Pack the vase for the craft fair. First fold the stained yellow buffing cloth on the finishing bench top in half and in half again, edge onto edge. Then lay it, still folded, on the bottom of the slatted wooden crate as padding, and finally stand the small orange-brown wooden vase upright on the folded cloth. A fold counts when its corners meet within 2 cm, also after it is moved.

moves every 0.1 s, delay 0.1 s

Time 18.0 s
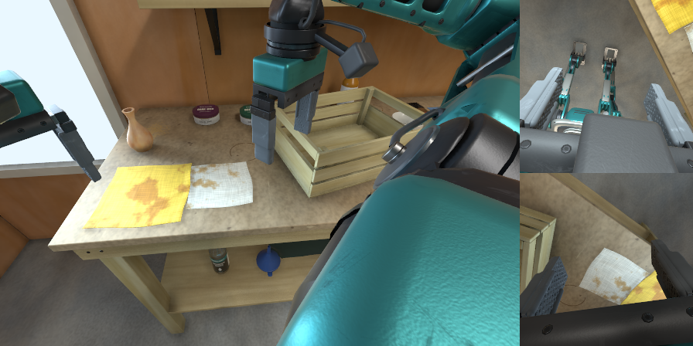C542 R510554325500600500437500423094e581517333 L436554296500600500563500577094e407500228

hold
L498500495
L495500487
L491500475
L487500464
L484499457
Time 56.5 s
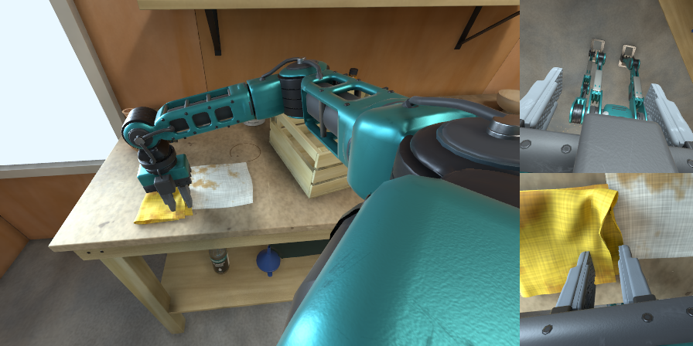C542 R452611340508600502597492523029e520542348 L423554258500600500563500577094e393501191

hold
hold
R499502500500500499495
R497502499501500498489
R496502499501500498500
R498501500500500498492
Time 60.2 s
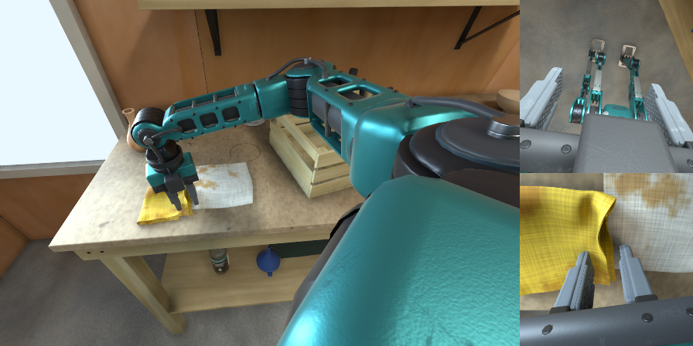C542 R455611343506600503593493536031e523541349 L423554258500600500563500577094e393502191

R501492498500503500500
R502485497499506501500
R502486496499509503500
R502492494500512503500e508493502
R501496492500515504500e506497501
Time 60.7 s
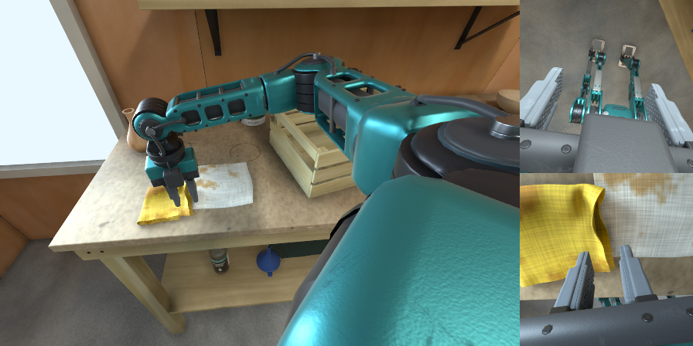C542 R456605340503600501597496523031e526538350 L423554258500600500563500577094e393501191

R502497491499517505500e510499501
R503497491499516505500e511499501
R502497492499515504500e507502500
R501498493499511503500e505501500
R501499496500507502500
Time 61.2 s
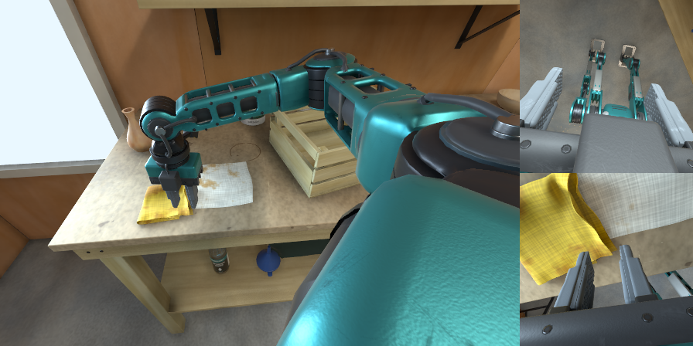C542 R457604336495600500600505494031e531538350 L423554258500600500563500577094e393501191

R501500498
R500500499500501500500
hold
hold
R500506500500498501500
R501512500500496501500
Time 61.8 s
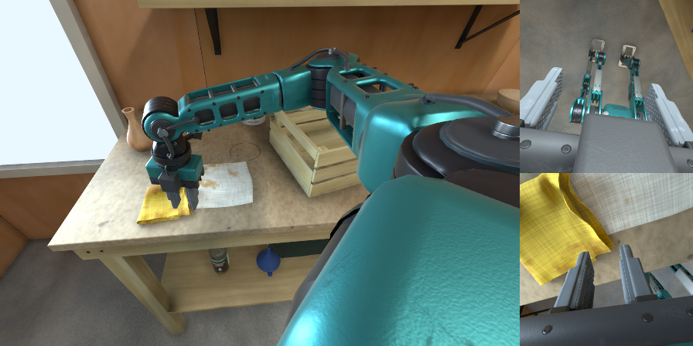C542 R457604335494600500600506493031e532539350 L423554258500600500563500577094e393501191

R502514499500496501500
R501513499
R501511500500499500500
R500510500500499500494
R498506500
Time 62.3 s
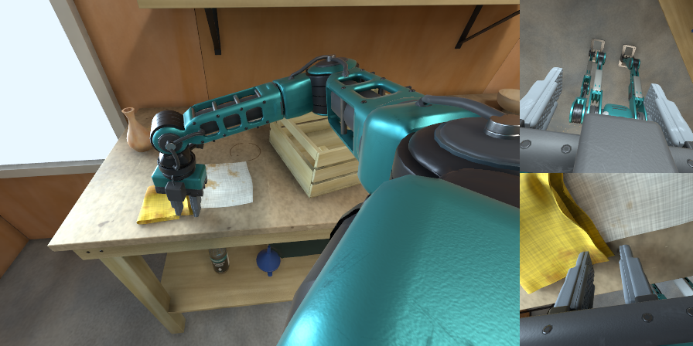C542 R458611335493600500600507497031e532541350 L423554258500600500563500577094e393501191

R497501500500500501488
R497502500500500501500
R497502501500500501490
R497502501
R497502500500500501495
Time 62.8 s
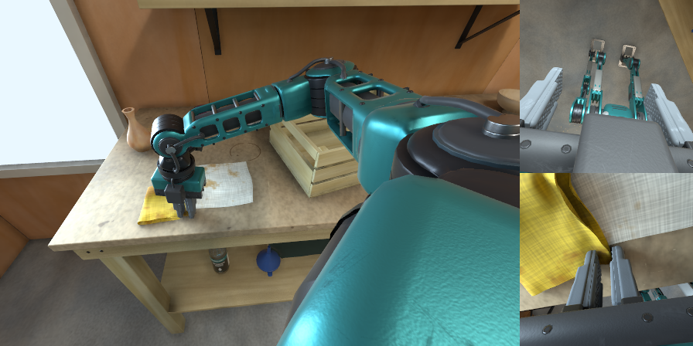C542 R456611335491600500600509498013e531542350 L423554258500600500563500577094e393501191

R497502500500500502500
R498502500500501502495
R497502500500501502500
R497502500500500502500
hold
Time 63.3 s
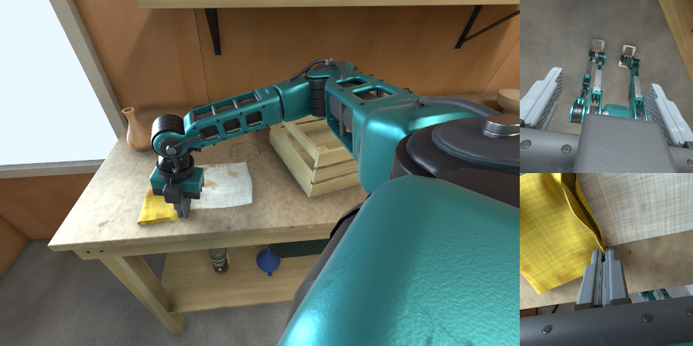C542 R454611335487599501599513497002e532542350 L423554258500600500563500577094e393501191

R500501500500500501500
hold
R500501500
R499497500500500502500
R497492500500501505500
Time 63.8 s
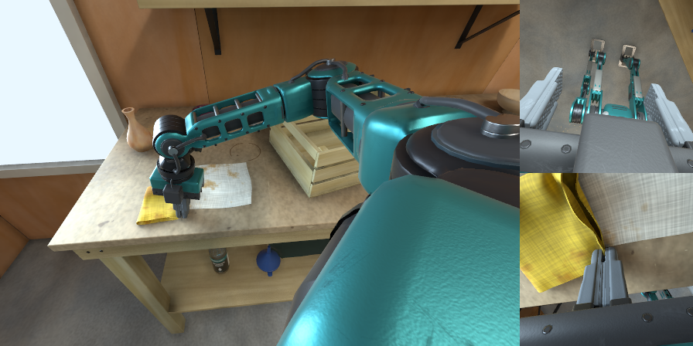C542 R454611335485599501599515497002e533542350 L423554258500600500563500577094e393501191

R495487500500502509500
R492483499500502512500
R488484498501504514500
R485488497501505513500
R485494496500506508500
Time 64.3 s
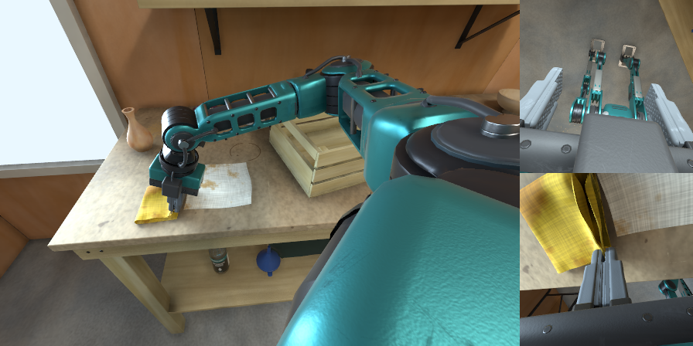C542 R448603334464593504593536492002e539541350 L423554258500600500563500577094e393501191

R486498496500505503500
R489502497500504497500
R494506498499503492500
R501509499498501488500
R507510500498499485500
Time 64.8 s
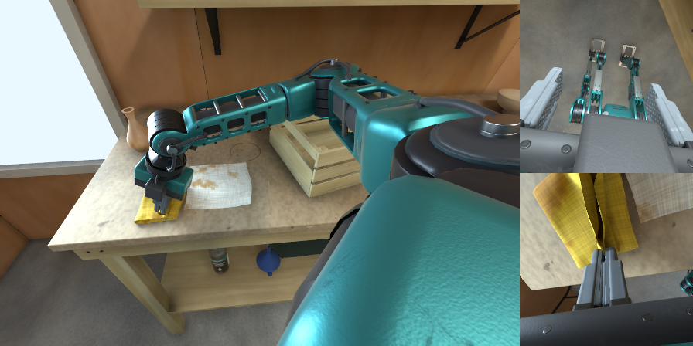C542 R444604333470595505594531485002e530542350 L423554258500600500563500577094e393501191

R509509500498499485500
R508508501498500487500
R506506501498500490500e488496499
R504504500499500493500
R502502500
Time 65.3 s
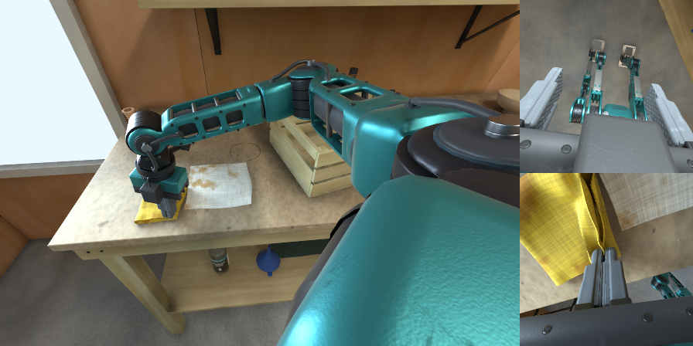C542 R448609333494600501599506485002e522541349 L423554258500600500563500577094e393501191

R501501500500500499500
hold
hold
R499492502500499502500
R497483504500497504500
R494475506501495505500
